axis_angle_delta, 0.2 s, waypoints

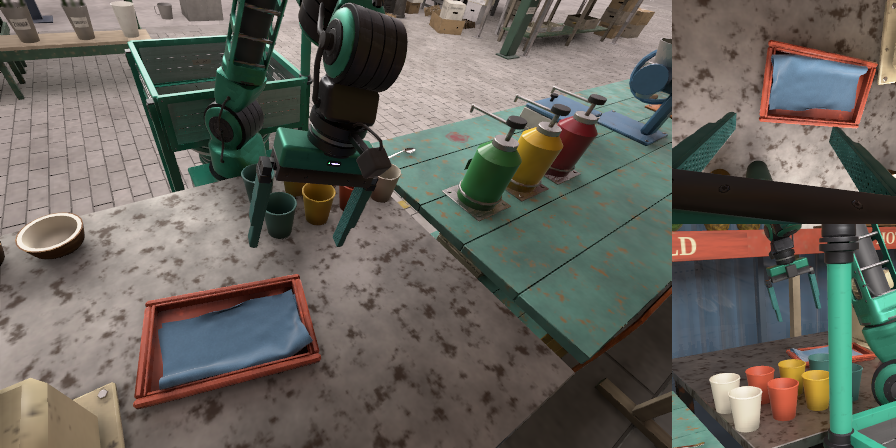R 782 -130 189, -5 -22 -97, -23 -94 23, 128. Camera 1082 -288 558, -57 43 -70, 52 85 10

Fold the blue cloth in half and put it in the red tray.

done
